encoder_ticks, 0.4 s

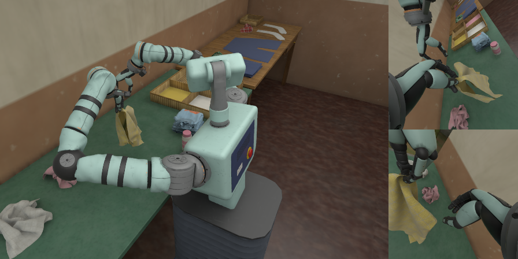R joints 102 53 -55 102 114 -100 76, 498 -50 420, 0 0 -100, 87 48 0, 21, tips 14 23 105, 18 57 106, 3 57 106. L joints 93 56 -42 109 128 -98 46, 435 59 417, 0 0 -100, -48 88 0, 0, tips 14 -47 102, 19 -54 105, 4 -30 100. Torso joints 251. Base. Camera -245 737 1016, 37 -71 -60, -88 -47 2
3213,2649,1425,3203,3348,905,2907,21,14,23,105,18,57,106,3,57,106,3104,2685,1567,3283,3505,934,2568,0,14,-47,102,19,-54,105,4,-30,100,251,0,0,2048

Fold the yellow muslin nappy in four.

3216,2647,1424,3198,3350,903,2906,40,13,13,104,18,65,106,3,66,105,3104,2685,1567,3283,3505,934,2569,0,17,-68,89,17,-36,98,4,-29,100,251,0,0,2048
